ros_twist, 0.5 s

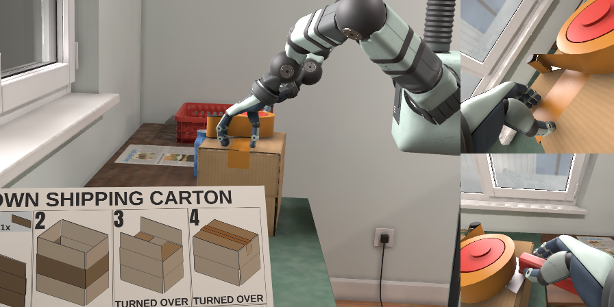R 480 -61 986, 20 68 -71, 96 -28 1, 17, tips 13 23 105, 17 53 106, 3 53 105, -11 53 103. L 488 177 966, 0 0 -100, -100 9 0, 47, tips 13 -10 105, 18 -70 105, 3 -69 105, -10 -71 102. Base. Camera 313 1687 1274, 13 -97 -22, -99 -14 4

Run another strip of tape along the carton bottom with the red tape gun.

right_twist: {linear: {x: 0.000, y: 0.001, z: 0.017}, angular: {x: 0.04, y: -0.01, z: 0.00}}
right_gripper: {position: 0.000}
right_thumb: {thumb_x: 0.006, thumb_y: 0.037, thumb_z: -0.032}
right_index: {index_x: -0.001, index_y: -0.026, index_z: -0.017}
right_middle: {middle_x: 0.000, middle_y: -0.015, middle_z: -0.007}
right_ring: {ring_x: 0.000, ring_y: -0.009, ring_z: -0.003}
left_twist: {linear: {x: 0.000, y: 0.000, z: 0.000}, angular: {x: 0.00, y: 0.00, z: 0.00}}
left_gripper: {position: 0.048}
left_thumb: {thumb_x: 0.000, thumb_y: 0.000, thumb_z: 0.000}
left_index: {index_x: 0.000, index_y: 0.000, index_z: 0.000}
left_middle: {middle_x: 0.000, middle_y: 0.000, middle_z: 0.000}
left_ring: {ring_x: 0.000, ring_y: 0.000, ring_z: 0.000}
cmd_vel: {linear: {x: 0.000, y: 0.000}, angular: {z: 0.000}}
